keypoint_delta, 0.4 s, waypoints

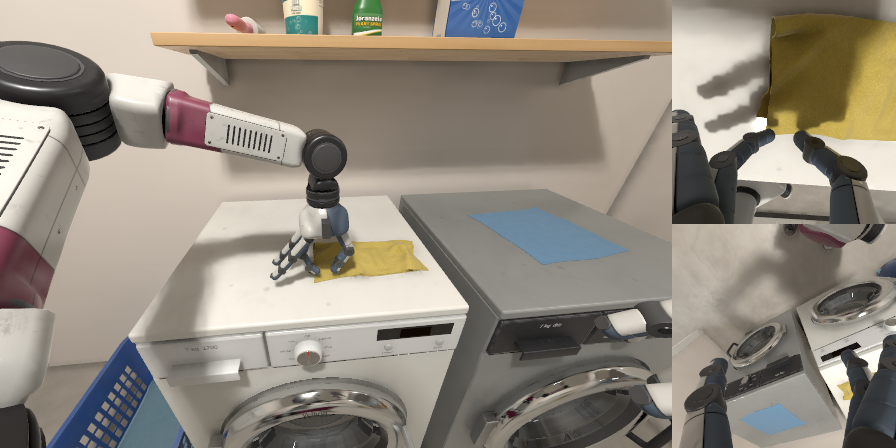R 283 161 67, 5 99 16, -95 0 32, 126, tips 0 -76 145, 23 103 129, 0 74 147, -23 103 129. L -23 332 421, 0 100 -1, 99 0 14, 20, tips 0 20 145, 23 -100 132, 0 -18 147, -23 -100 132. Camera 1211, 0 48 88, 100 0 0

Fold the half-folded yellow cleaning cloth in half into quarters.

R500500500t500500500i500500500m500500500r500499501 L502509498503500502494500501t500502500i500496497m500497500r500498498
